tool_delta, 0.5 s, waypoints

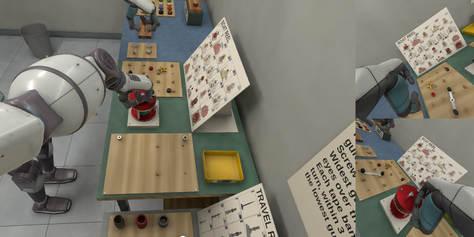R -92 621 552, 1 100 0, 86 -1 51, 1, tips 24 42 132, 27 72 134, 9 54 86. L -102 539 902, 0 100 0, -100 0 -7, 13, tips 24 -35 134, 26 -81 135, 9 -54 93. Base. Camera 728, 6 78 62, 100 -8 0

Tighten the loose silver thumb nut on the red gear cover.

R501497501501500614499t502511495i502492497m500501494 L500500501500500501501t500501500i500499500m500500499 B500500500
